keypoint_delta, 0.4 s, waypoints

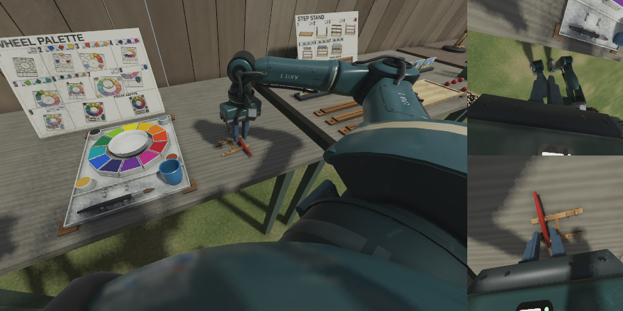R 20 355 433, 0 100 0, -88 0 -47, 21. L -392 255 48, 27 96 11, 88 -29 37, 9. Base. Head -39 46. Camera 388, 0 72 70, 100 0 0

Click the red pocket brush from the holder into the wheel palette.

R500513498 L500500500504499502496501498 E501500
